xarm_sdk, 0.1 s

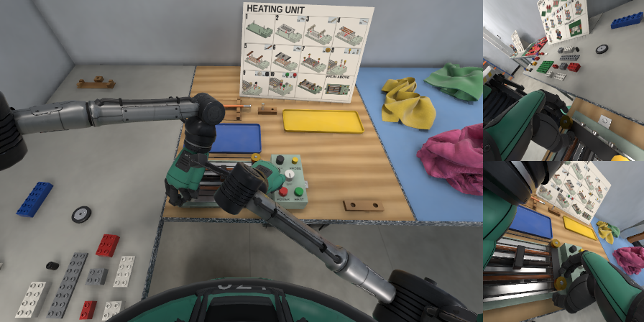R 354 -40 864, 0 0 -100, 84 -54 0, 38, tips 15 20 124, 24 73 126, 6 73 125, -10 40 66, -21 40 60. L 357 136 864, 0 0 -100, 85 -53 0, 38, tips 15 -20 124, 24 -73 126, 6 -73 125, -10 -40 66, -21 -39 60. Base. Head 0 52. Camera 98 0 1362, 57 0 -82, 0 -100 0
right.set_servo_cartesian([354.1, -39.6, 864.2, 179.9, 0.1, 57.4])
right.set_gripper_position(333)
right.move_thumb(15.3, 20.4, 124.5)
right.move_index(23.6, 73.1, 125.5)
right.move_middle(6.1, 73.0, 125.3)
right.move_ring(-9.7, 39.9, 66.4)
right.move_little(-21.3, 39.5, 59.5)
left.set_servo_cartesian([357.0, 136.2, 863.6, -179.8, -0.1, 57.9])
left.set_gripper_position(332)
left.move_thumb(15.3, -20.4, 124.5)
left.move_index(23.6, -73.1, 125.5)
left.move_middle(5.9, -72.8, 125.1)
left.move_ring(-9.9, -40.2, 66.4)
left.move_little(-21.2, -39.3, 59.9)
base.move(0.0, 0.0, 0.0)
head.move(-0.1, 52.1)

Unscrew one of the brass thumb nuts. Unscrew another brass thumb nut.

right.set_servo_cartesian([354.2, -39.6, 864.1, 179.9, 0.1, 58.4])
right.set_gripper_position(218)
right.move_thumb(15.3, 29.4, 124.5)
right.move_index(23.6, 64.1, 125.5)
right.move_middle(6.1, 65.0, 125.3)
right.move_ring(-9.7, 40.0, 66.7)
right.move_little(-20.9, 39.7, 59.7)
left.set_servo_cartesian([357.1, 137.2, 864.3, -179.8, -0.1, 58.4])
left.set_gripper_position(219)
left.move_thumb(15.3, -29.4, 124.5)
left.move_index(23.6, -64.1, 125.5)
left.move_middle(5.9, -64.8, 125.1)
left.move_ring(-10.0, -40.9, 65.9)
left.move_little(-20.5, -38.8, 59.9)
